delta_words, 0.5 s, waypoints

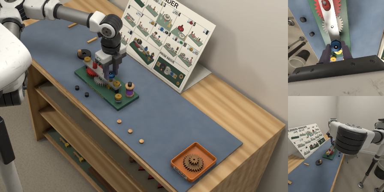R -67 1139 1204, 0 100 0, 73 0 68, 31. Base. Camera 1235, 4 72 69, 100 -5 0

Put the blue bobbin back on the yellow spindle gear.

R down 6 away 1 tipaway 0 close 4 B499500500
